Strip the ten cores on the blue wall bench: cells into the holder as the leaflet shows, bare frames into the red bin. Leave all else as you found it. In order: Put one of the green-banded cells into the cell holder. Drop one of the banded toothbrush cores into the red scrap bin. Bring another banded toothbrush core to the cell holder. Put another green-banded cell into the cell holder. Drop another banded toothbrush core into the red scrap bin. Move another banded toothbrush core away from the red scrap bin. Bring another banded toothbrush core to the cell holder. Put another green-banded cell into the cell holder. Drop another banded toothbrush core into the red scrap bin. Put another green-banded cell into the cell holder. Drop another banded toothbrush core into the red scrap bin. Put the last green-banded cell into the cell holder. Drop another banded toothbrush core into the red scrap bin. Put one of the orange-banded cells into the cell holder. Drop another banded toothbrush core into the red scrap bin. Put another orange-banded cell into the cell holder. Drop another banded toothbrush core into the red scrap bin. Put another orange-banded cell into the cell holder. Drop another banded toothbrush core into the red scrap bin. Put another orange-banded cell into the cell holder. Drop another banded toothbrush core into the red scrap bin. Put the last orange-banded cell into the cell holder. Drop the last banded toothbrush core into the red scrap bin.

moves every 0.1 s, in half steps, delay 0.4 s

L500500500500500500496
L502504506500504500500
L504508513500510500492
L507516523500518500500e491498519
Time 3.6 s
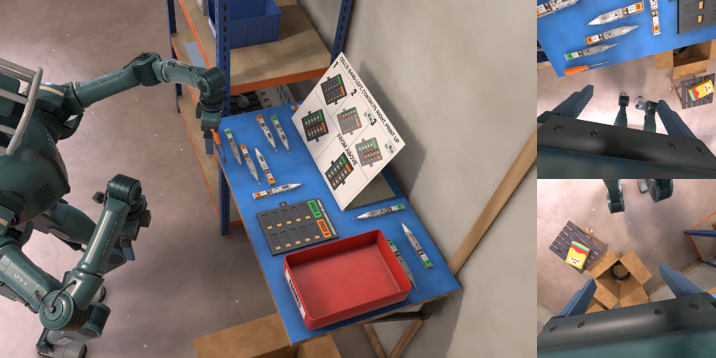C552 R430814440499600500511500599110e403790377 L475797518500600499488499401110e426775564

L508524533500524500490e486494529
L508530541500530500500e483492534
L510532547500534500490e481492535
L511532551500534500500e483498534
L509532551500534500490e487510531
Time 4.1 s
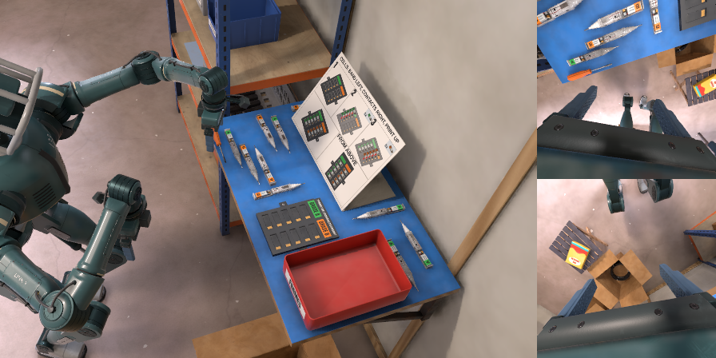C552 R430814440499600500511500599110e403790377 L477800522500600499479499402094e425776566

L510536553500534500500
L512536553500534500489
L511534549500534500500
L510534547500534500490
L510534547500534500500
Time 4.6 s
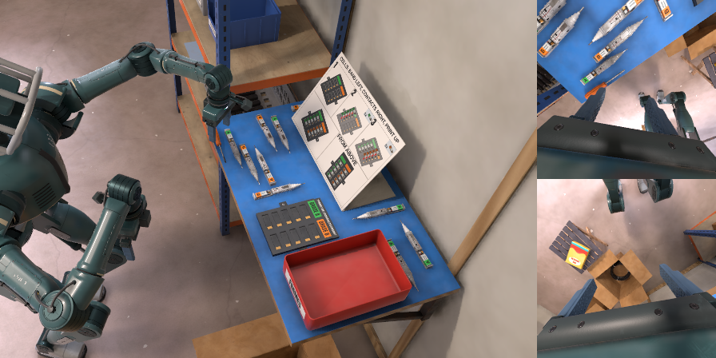C552 R430814440499600500511500599110e403790377 L479809537500600498447499415070e420777577

L511534549500534500490
L509534550500534500500
L511534549500534500491
L511534549500534500500
L508530548502532499496
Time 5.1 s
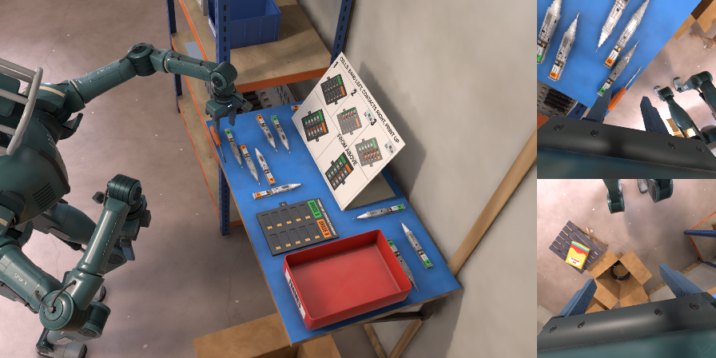C552 R430813440499600500511500599110e403790377 L482818548499600498425498434047e418781582

L507524538502526499500e491504511
L506518527500520500500
L505512515500512500500
hold
hold
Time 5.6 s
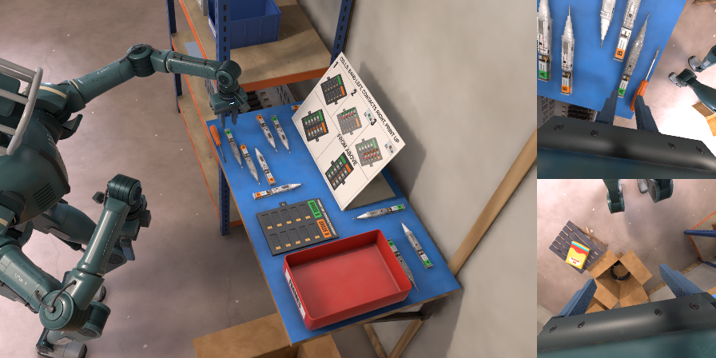C552 R430813440499600500511500599110e403790377 L485827562499600499408498461029e415786586

hold
hold
L499506498500500500503
L501514498
L501522496500500500495
L499528496500500500494
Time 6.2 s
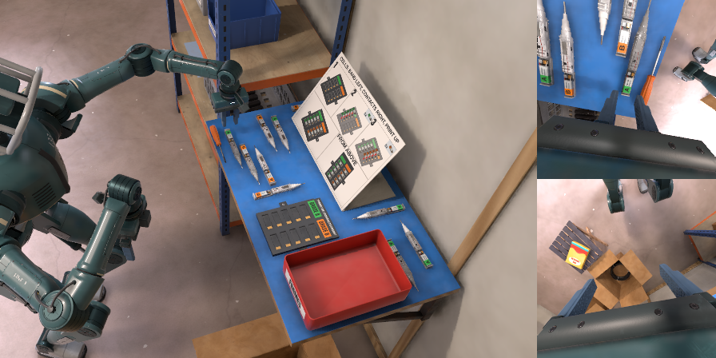C552 R430814440499600500511500599110e403790377 L486828564499600499406498466029e415786587

L497530497
L499530496
L499530498
L500530500
L500524500
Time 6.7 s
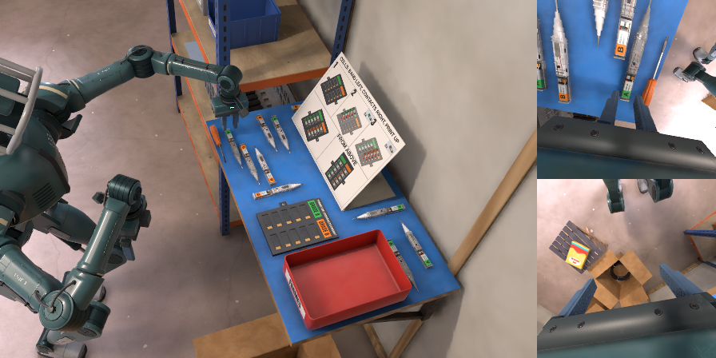C552 R430814440499600500511500599110e403790377 L485834563499600499406498466026e415788587

L500516500
hold
hold
hold
L500500500500500500492
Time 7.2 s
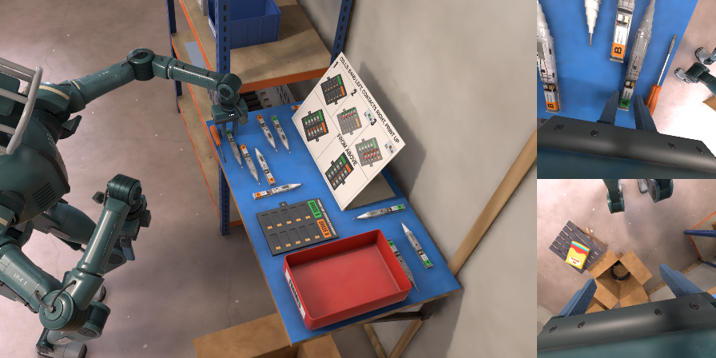C552 R430814440499600500511500599110e403790377 L485841563499600499406498466026e415791587

hold
L500500500500500500492
L500500500500500500492
hold
hold
L500500500500500500493
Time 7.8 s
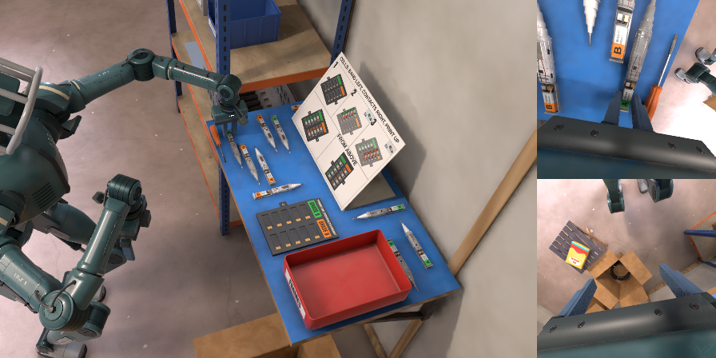C552 R430814440499600500511500599110e403790377 L485841563499600499406498466016e415791588

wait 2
L500496500
L498492501
L498486501
L500484500
L500482500
L499480498
L499480498
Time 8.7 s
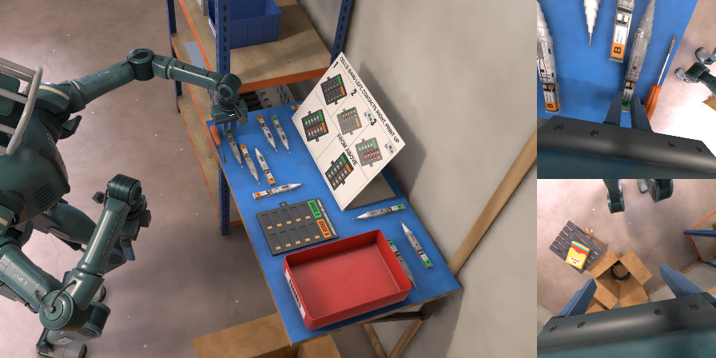C552 R430814440499600500511500599110e403790377 L485840563499600499406498466016e415791588

L501484498
L500488500
L499492502
L499494502
hold
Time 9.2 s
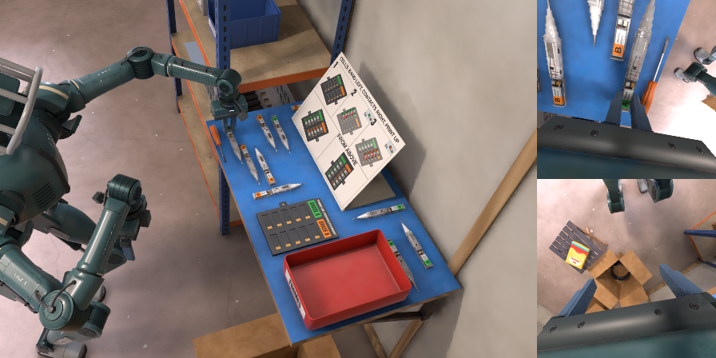C552 R430814440499600500511500599110e403790377 L485835563499600499406498466016e415789587

hold
hold
R500496500 L500496500e498490501
R500484500e500486500 L500484500e498478501
R500466500e500468500 L500468500e498466501
R500452500e501456502 L500454500e500458500
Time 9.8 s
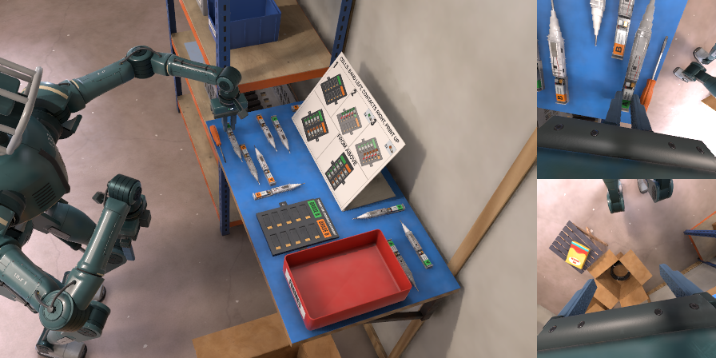C552 R430814440499600500511500599110e403790377 L485834563499600499406498466016e415789587

R500448500e501452502 L500446500e500452500
R500450500e501452502 L500448500e500452500
R498454501e500454500 L499454498e500454500
R498456501e500456500 L499458498e500456500
R500464500e499460498 L500462500e499458502
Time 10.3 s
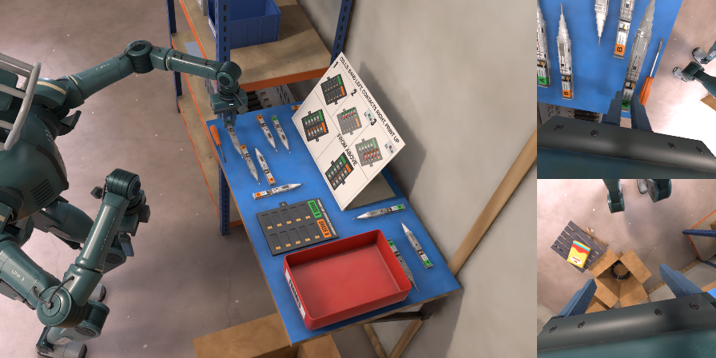C552 R430805440500600500511500599110e403781377 L485826563499600499406499466016e415779587

R500478500e499470496 L500476500e498466501
Le497486503
Re500498500 Le498500501
hold
hold
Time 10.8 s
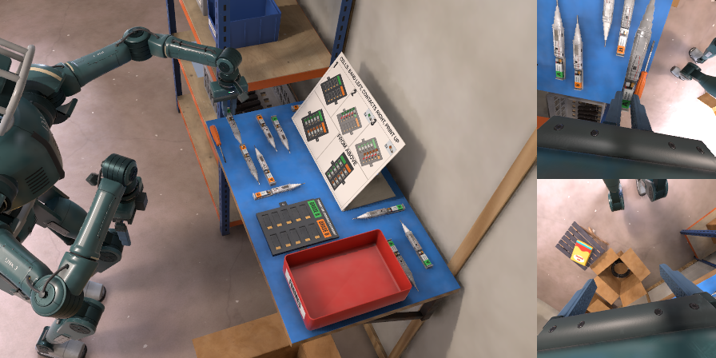C552 R430794440500600500511500599110e403772377 L485815563499600499406498466016e415770587

hold
hold
L499500498
R497502497502504501500 L492500488500502500500
R494504494505510503494e486494483 L483500472500504500500
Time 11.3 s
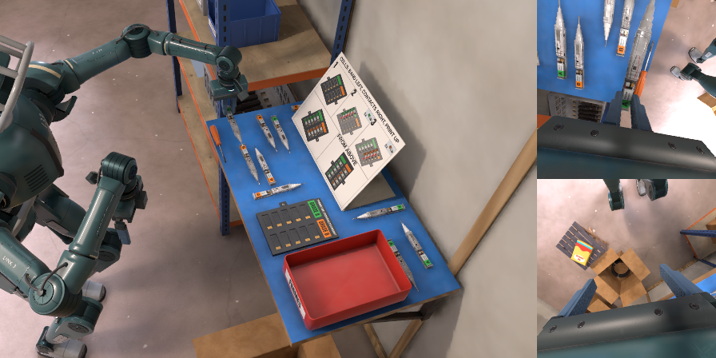C552 R430794440499600500511500599110e403770377 L485814563499600499406498466016e415768587

R491506490506516506500e480486477 L471502452500504500500
R486508488509520508490e475484474 L464504438498506501500
R483512486511522509500e470488470 L460504431498506501500
R483512486511522509496e467490468 L456502426500506500500
R485514486511524509500e468498470 L454500424500508500500
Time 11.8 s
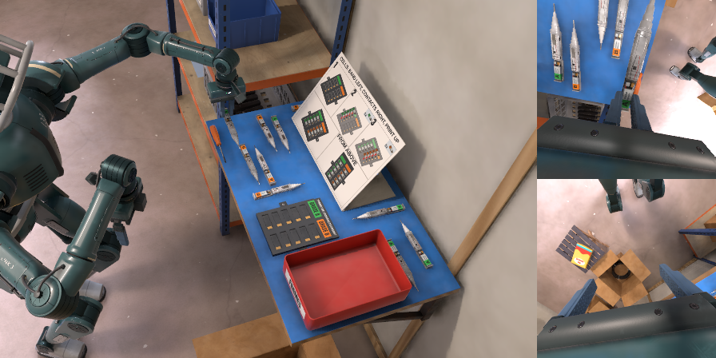C552 R429794439497600503518498598104e401769374 L481814557499600499405499468016e414768588

R485514486511524509495 L452500427498508501500
R485514486511524509500 L452502427498506501500
R485512486512524511496 L454506426500506500500
R485512484512524511500 L456506426501508502500
R483512484511526509495 L454506424499508502500
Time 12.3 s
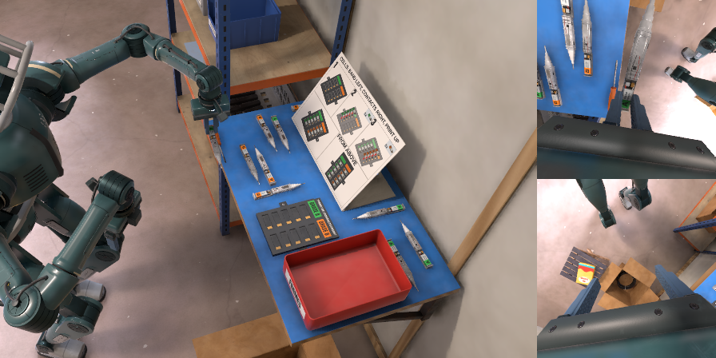C552 R426797436491599513537491593092e394767367 L471815540499600499404499474016e414768588

R483512486511526509500 L454506426498506501500e519494473
R486512488511524509496 L453504429500506500500
R486512488511524509500 L451506427500508500500
R486512488511524509495 L450508425500508500500
R486510488511524509500 L451508423498508501500
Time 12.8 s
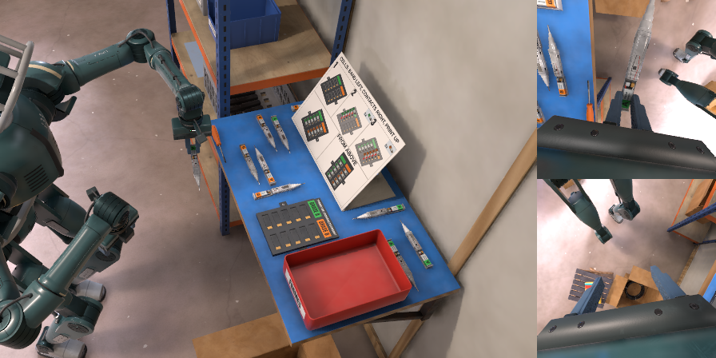C552 R421801431487595528560486578082e384772359 L458817518499600499402499480016e419768582

R486512488511524509496 L453508422498506501500
R486512488511524509500 L456504426500506500500e524494442
R486510488512524511495 L457500427500508500500e522490441
R488510487511524509500 L456500426498508501500e520494435
R488510487511524509496 L455502422498506501500
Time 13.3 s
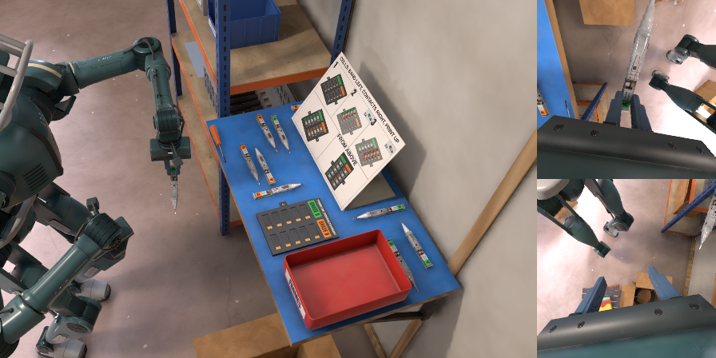C552 R418804428487591540577484561069e373774353 L445819497499600499401499487016e426769570

R487508485511524509500 L455502422500506500500
R487508485511524509495 L456502424500508500500
R487510485511524509500 L456504426500508500500
R487512485512524511496 L456504426498506501500
R485512486512524511500 L452506425498506501500
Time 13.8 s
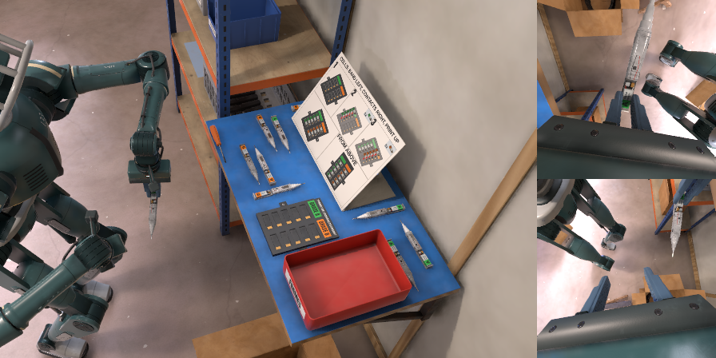C552 R414807424489584552590486541059e361776349 L433819477499600499400499493016e431767551

R485512486511524509495 L450506425500508500500e495496422
R487512485511524509500 L453506429500508500500e491494421
R487512485511524509496 L455504428498506501500
R490512486511524509500 L454502432498506501500
R490512488511522507500 L456502438500506500500
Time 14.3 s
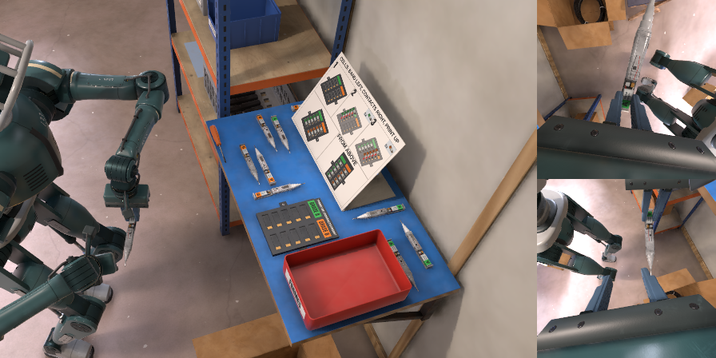C552 R411810420494578562598492520046e351776347 L422820459498600499400498499016e432768535

R493510490508518506500 L465502448500506500500
R496506493506512505500 L476502461
L488500481498502499500
R499500498500502500503 L496500495
R500500500 L500500500
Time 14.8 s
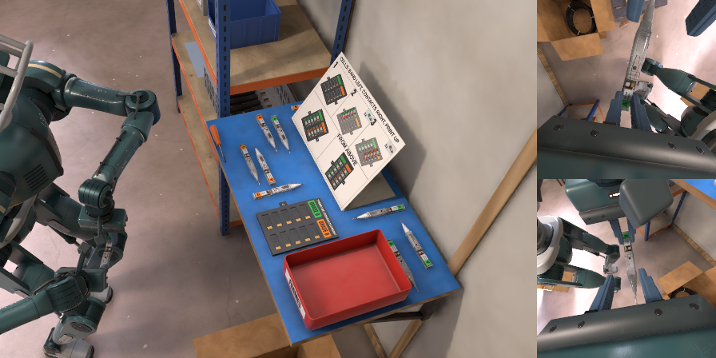C552 R408813416503571570600499497041e337774347 L409821440498600500400498505016e428768512

R500500500500500500496
hold
hold
hold
B504499505
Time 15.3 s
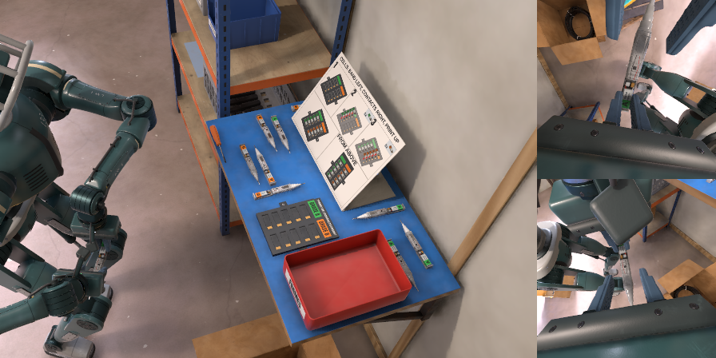C552 R408813416505570571600500494040e335773347 L407821437499600499400499506016e427768509

B517498519
B532497536
B543497547
B544496548
B535497539
B518498521
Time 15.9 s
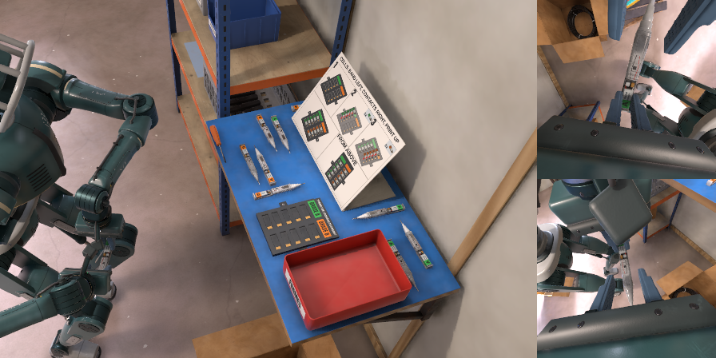C552 R417813418501570571600499499041e349773346 L416821440499600499400499501016e432768513

hold
B499500500
B500500501
B503500503
B504500505
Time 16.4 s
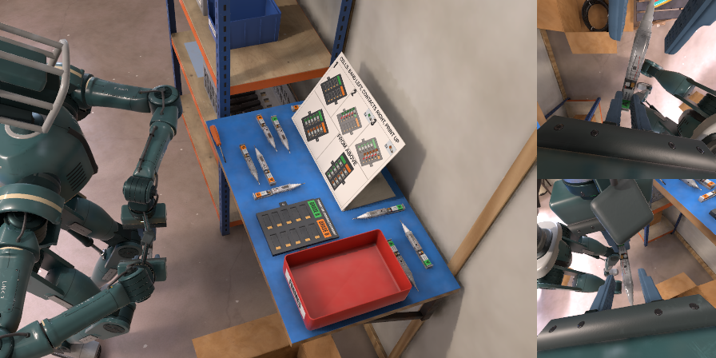C552 R440814425492570571599500511041e380773345 L436822446498600499401498490016e442768521

B506499506
B507499507
B507499508
B508499509
B509499510
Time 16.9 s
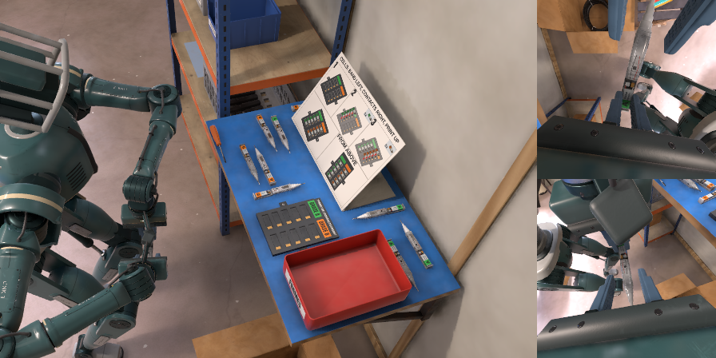C552 R441813426492570571599500512041e381773346 L437821447499600499401499489016e443768521

B509499510
B509499511
B510499511
B511499512
B511499512
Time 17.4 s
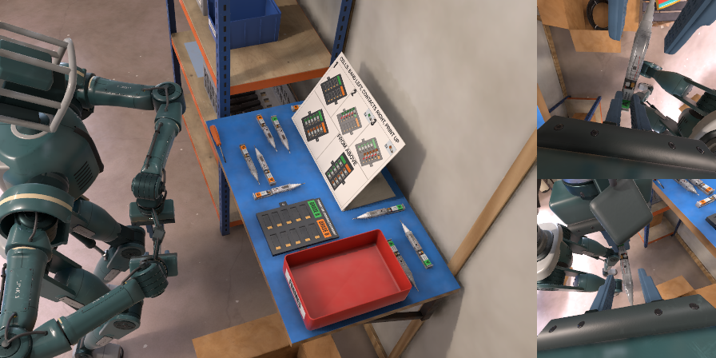C552 R448814429489570570599500515041e391773346 L443821450499600499401499485016e446768524

B510499512
B510498512
B511498512
B511499512
B510499512
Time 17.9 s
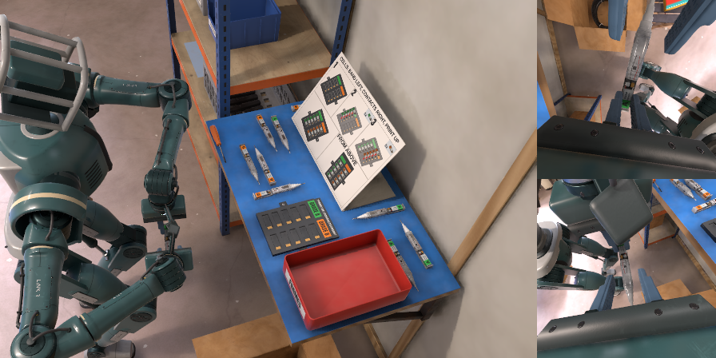C552 R455813433486570570598500520041e403773348 L449821453499600499402499481016e450768528

B510499511
B510499511
B509499510
B508499509
B507499508
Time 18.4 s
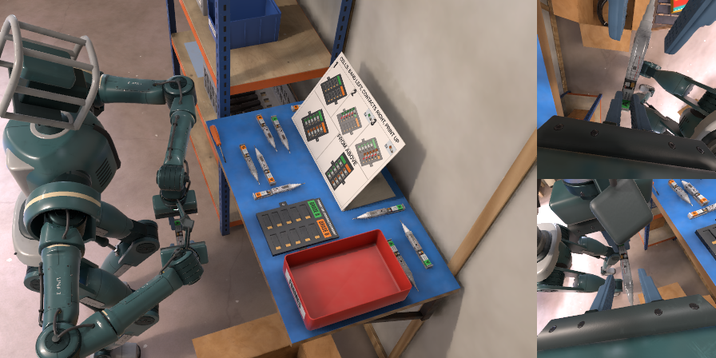C552 R463813437483570569597500524041e414773350 L456821457499600499403499476016e453768532

B506499508
B506499507
B505500505
B504500504
B503500503
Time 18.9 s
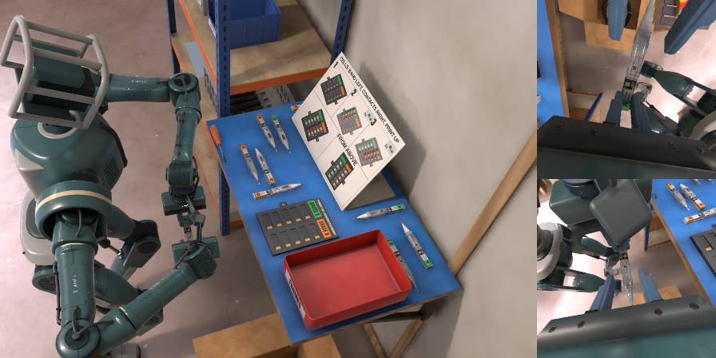C552 R469813440481570568596500527041e423773351 L461821460499600499404499473016e455768535

B502499502
hold
hold
B501500501
B502500502
